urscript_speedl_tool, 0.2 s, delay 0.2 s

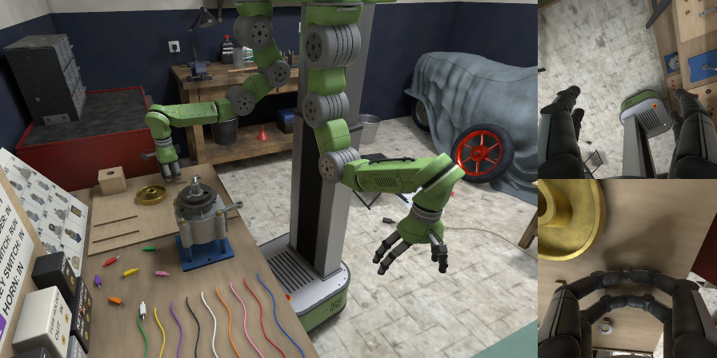R -388 630 1030, 0 100 0, -55 0 83, 6, tips 19 -12 130, 18 10 130, -18 5 130, -18 -7 130. L 340 575 536, 0 100 0, -100 0 -3, 126, tips 18 74 147, 18 -74 147, -18 -74 147, -18 74 147. Base. Camera 645, 0 52 85, 100 1 0

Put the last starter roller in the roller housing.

speedl(in_tool([0.003, 0.002, -0.046, 0.00, 0.00, 0.00]), a=5) # right
rq_move(255) # right
set_thumb([0.000, 0.012, -0.005]) # right
set_index([0.000, -0.015, -0.008]) # right
set_middle([0.000, -0.015, -0.005]) # right
set_ring([0.000, 0.010, -0.006]) # right
speedl(in_tool([0.000, 0.000, 0.000, 0.00, 0.00, 0.00]), a=5) # left
rq_move(0) # left
set_thumb([0.000, 0.000, 0.000]) # left
set_index([0.000, 0.000, 0.000]) # left
set_middle([0.000, 0.000, 0.000]) # left
set_ring([0.000, 0.000, 0.000]) # left
set_base([0.000, 0.000, 0.00])
